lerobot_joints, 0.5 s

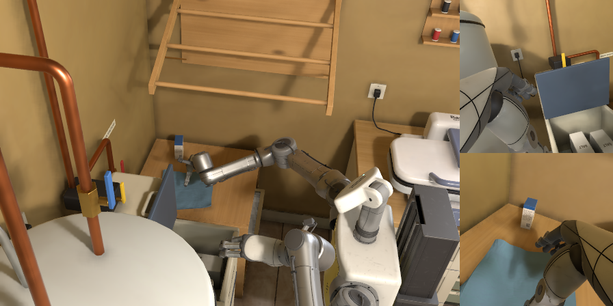R joints 51 66 -65 78 37 -74 131, 734 -605 107, 37 -2 -93, 3 -100 4, 104, tips 9 -10 133, 25 112 135, 6 113 135, -12 113 131. L joints 110 96 -48 135 -83 76 -92, 388 166 555, 34 -40 -85, -94 -12 -32, 104, tips 9 10 133, 25 -112 135, 6 -113 135, -11 -113 131. Torso joints 449. Camera 330 1039 1595, 10 -77 -63, -99 -16 4
{"right_j1.pos": 50.7, "right_j2.pos": 66.4, "right_j3.pos": -65.2, "right_j4.pos": 78.5, "right_j5.pos": 37.0, "right_j6.pos": -73.5, "right_j7.pos": 131.3, "right_grip.pos": 100, "right_thumb_x.pos": 8.7, "right_thumb_y.pos": -10.1, "right_thumb_z.pos": 133.0, "right_index_x.pos": 25.4, "right_index_y.pos": 112.1, "right_index_z.pos": 135.0, "right_middle_x.pos": 6.0, "right_middle_y.pos": 112.8, "right_middle_z.pos": 135.3, "right_ring_x.pos": -11.6, "right_ring_y.pos": 113.1, "right_ring_z.pos": 131.0, "left_j1.pos": 110.2, "left_j2.pos": 96.3, "left_j3.pos": -47.6, "left_j4.pos": 134.8, "left_j5.pos": -82.9, "left_j6.pos": 76.2, "left_j7.pos": -92.0, "left_grip.pos": 100, "left_thumb_x.pos": 8.8, "left_thumb_y.pos": 9.9, "left_thumb_z.pos": 133.1, "left_index_x.pos": 24.9, "left_index_y.pos": -112.5, "left_index_z.pos": 134.8, "left_middle_x.pos": 6.5, "left_middle_y.pos": -112.6, "left_middle_z.pos": 135.3, "left_ring_x.pos": -11.4, "left_ring_y.pos": -113.3, "left_ring_z.pos": 131.3, "t1.pos": 449.3}

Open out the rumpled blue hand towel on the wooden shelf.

{"right_j1.pos": 48.7, "right_j2.pos": 74.5, "right_j3.pos": -64.9, "right_j4.pos": 88.7, "right_j5.pos": 48.6, "right_j6.pos": -84.3, "right_j7.pos": 124.8, "right_grip.pos": 100, "right_thumb_x.pos": 8.4, "right_thumb_y.pos": -10.1, "right_thumb_z.pos": 133.2, "right_index_x.pos": 25.3, "right_index_y.pos": 111.5, "right_index_z.pos": 135.7, "right_middle_x.pos": 6.0, "right_middle_y.pos": 112.7, "right_middle_z.pos": 135.3, "right_ring_x.pos": -11.6, "right_ring_y.pos": 113.2, "right_ring_z.pos": 131.0, "left_j1.pos": 110.2, "left_j2.pos": 96.1, "left_j3.pos": -47.6, "left_j4.pos": 134.6, "left_j5.pos": -82.9, "left_j6.pos": 76.4, "left_j7.pos": -92.1, "left_grip.pos": 100, "left_thumb_x.pos": 8.8, "left_thumb_y.pos": 9.9, "left_thumb_z.pos": 133.1, "left_index_x.pos": 24.9, "left_index_y.pos": -112.5, "left_index_z.pos": 134.8, "left_middle_x.pos": 6.5, "left_middle_y.pos": -112.5, "left_middle_z.pos": 135.3, "left_ring_x.pos": -11.4, "left_ring_y.pos": -113.3, "left_ring_z.pos": 131.3, "t1.pos": 448.1}
